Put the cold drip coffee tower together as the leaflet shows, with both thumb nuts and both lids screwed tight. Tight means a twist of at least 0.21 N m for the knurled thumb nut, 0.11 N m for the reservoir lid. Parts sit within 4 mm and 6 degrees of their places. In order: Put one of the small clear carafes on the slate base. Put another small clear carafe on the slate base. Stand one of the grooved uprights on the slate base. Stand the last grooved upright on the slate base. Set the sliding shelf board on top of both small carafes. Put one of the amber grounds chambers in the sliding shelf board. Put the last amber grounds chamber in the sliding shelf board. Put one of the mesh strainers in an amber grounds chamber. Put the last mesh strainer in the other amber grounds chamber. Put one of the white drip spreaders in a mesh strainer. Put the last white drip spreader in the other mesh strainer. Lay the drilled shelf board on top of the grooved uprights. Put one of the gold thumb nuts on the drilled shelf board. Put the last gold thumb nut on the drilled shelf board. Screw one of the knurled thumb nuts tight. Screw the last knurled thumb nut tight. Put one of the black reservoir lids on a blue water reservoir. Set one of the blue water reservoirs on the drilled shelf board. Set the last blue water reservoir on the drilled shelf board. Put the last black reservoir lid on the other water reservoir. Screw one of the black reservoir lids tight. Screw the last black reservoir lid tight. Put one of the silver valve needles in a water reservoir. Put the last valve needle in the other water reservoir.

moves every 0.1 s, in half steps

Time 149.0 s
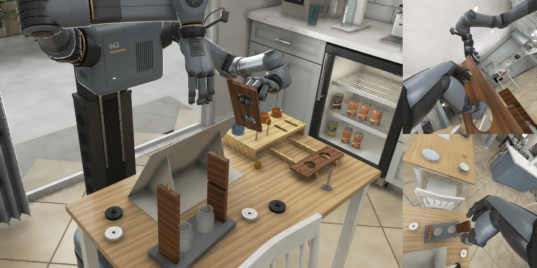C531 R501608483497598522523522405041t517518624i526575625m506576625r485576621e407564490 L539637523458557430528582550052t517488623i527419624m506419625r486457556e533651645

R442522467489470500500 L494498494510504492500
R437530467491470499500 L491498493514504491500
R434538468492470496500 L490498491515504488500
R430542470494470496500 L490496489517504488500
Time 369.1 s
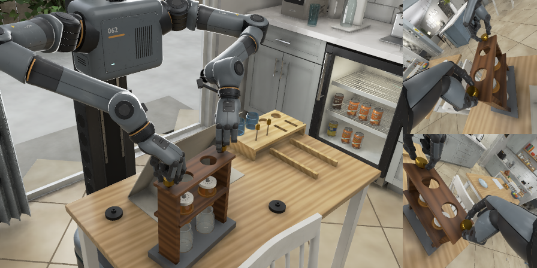C531 R483658459499600500596501471013t517525623i525565625m506545564r486543556e376581482 L520658503502600497504503600015t517477624i525433625m506456575r487460566e551603613

L503500501t500496499i500503499
Lt501491499i500507498m500500497r500500498
Lt501494499i500505498r500500497
Li500504499m500500497
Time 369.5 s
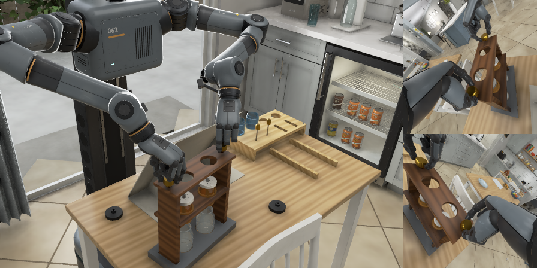C531 R483658459499600500596501471013t517526623i525565625m506545564r486543556e376581482 L520658503502600497504503600013t517475623i525434624m506456572r487460564e551603614

Lt500496499m500500497r500500497
Lm500500497r500500497
Lm500500497
hold
Lr500499499
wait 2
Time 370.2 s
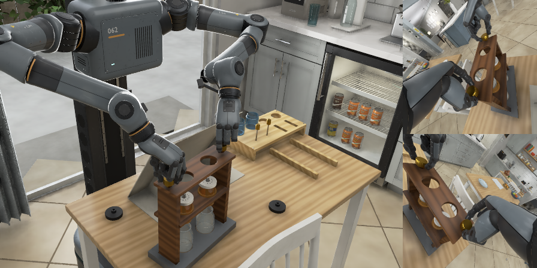C531 R483658459499600500596501471013t517526623i525565625m506545564r486543556e376581482 L520658503502600497504503600013t517475623i525434625m506456568r487459560e551603614

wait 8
L500498500500504500500
L500500500500518500500
L500500500500532500500
L500500500502540499500
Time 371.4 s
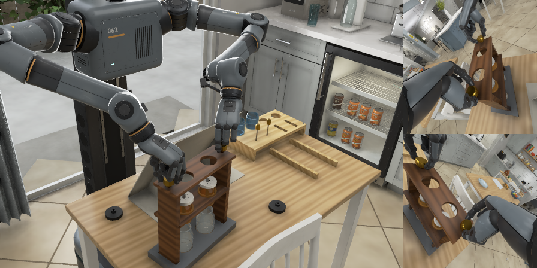C531 R483658459499600500596501471013t517526623i525565625m506545564r486543556e376581482 L520658503502600497516502599013t517475623i525434625m506456568r487459560e551601614

L500500500502540499500t501495499m500500499
L502498499500540500500i499505499r500499499
L500498500500542500500t500493499i499506499m500500498
L500500500501544497500t500494499m500500498r500499498
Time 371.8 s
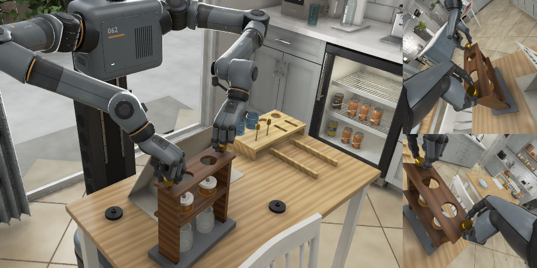C531 R483658459499600500596501471013t517526623i525565625m506545564r486543556e376581482 L520658503502600497545502589013t517475623i525434625m506456567r487458559e551598612

L500500500501546497500t500493499i500508498m500499498
L502500499502548499500t500492499m500499498r500500498
L502500499502550499500t500491498i499509497
Rt502516496 L500500500501552497500t500490498i499510497
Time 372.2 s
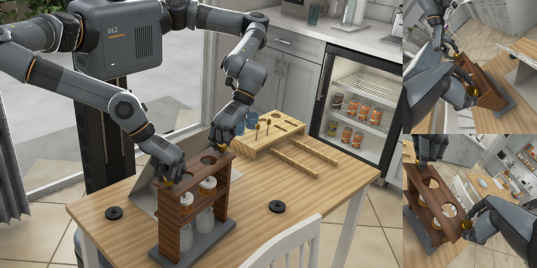C531 R483658459499600500596501471013t517526623i525565625m506545564r486543556e376581482 L520658503502600497573501568013t517474624i525434625m506455564r487458557e550600606

L500500500501560497500m500500499r500499499
L500500500501568497500
L500500500503572497500
L500500500503572497500
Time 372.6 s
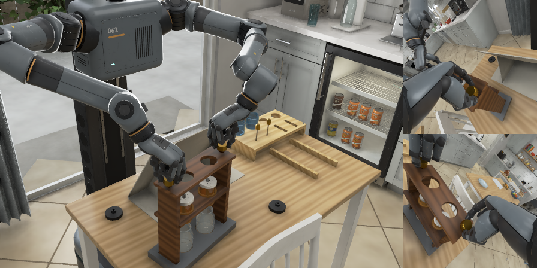C531 R483658459499600500596501471013t517526623i525565625m506545564r486543556e376581482 L520658503502600497597499526013t516474623i525435625m506455564r486457556e546603595

L500500500503574497500
L502500499503574497500
L503500501502576495500
L501500502502578495500
